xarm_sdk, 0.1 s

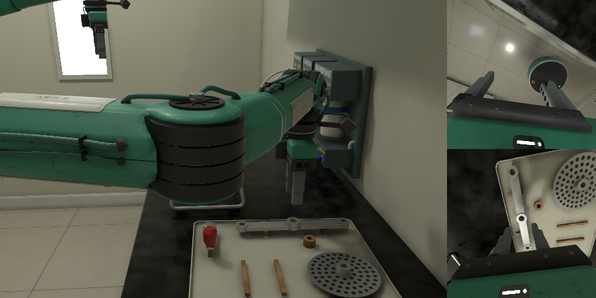R 692 -219 97, -1 0 -100, -31 -95 0, 41. L 407 475 312, 0 0 -100, 0 -100 0, 110. Base. Camera 290 -846 453, 35 87 -34, 93 -37 0
right.set_servo_cartesian([692.3, -219.3, 97.1, 180.0, 0.3, -18.2])
right.set_gripper_position(320)
left.set_servo_cartesian([407.0, 475.1, 312.0, 179.9, 0.1, 0.0])
left.set_gripper_position(850)
base.move(0.0, 0.0, 0.0)

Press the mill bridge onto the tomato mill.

right.set_servo_cartesian([692.2, -219.0, 93.9, 180.0, 0.3, -18.2])
left.set_servo_cartesian([406.9, 475.0, 312.0, 180.0, 0.1, 0.0])
base.move(0.0, 0.1, 0.0)
